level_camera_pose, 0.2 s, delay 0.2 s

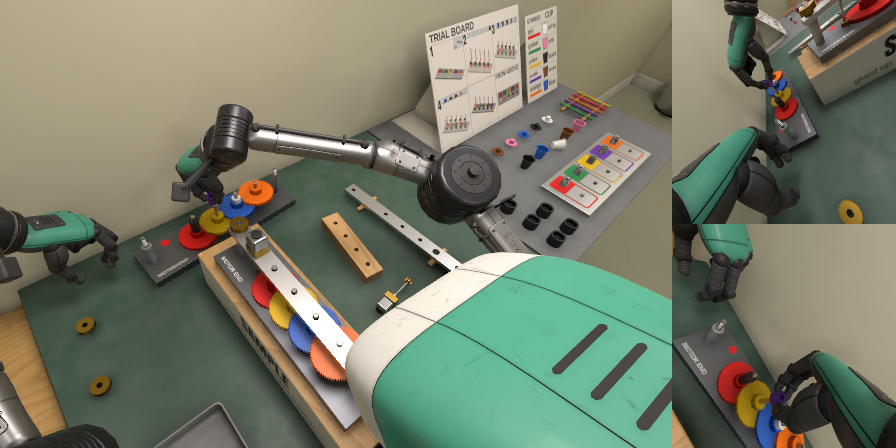R -195 515 507, 11 98 17, -87 2 49, 10, tips 15 33 124, 24 60 126, 6 57 125, -10 42 58, -21 41 53. L -364 552 358, 0 100 0, -60 0 -80, 33, tips 15 -22 125, 24 -70 125, 7 -71 126, -10 -40 66, -21 -39 59. Base. Camera 621, 6 75 66, 100 -8 0
R451629377511598517413502549010t500500500i500500500m500500500r500500500l500500500 L409638339500600500440500420033t500500500i500500500m500500500r500500500l500500500 B500500500

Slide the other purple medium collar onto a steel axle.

R451630377511598517413502549000t501506498i499496499m500498499
